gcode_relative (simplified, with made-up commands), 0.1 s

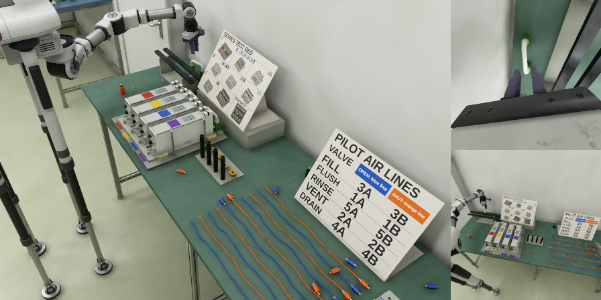R 920 112 148, 12 3 -99, -92 -37 -12, 22. Base. Camera -17 -1616 1082, 42 64 -64, 84 -55 1

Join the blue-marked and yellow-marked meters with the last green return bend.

G91 G1 X2.0 Y3.7 Z-9.5 A0.2 B-0.2 C-1.9 S21.7
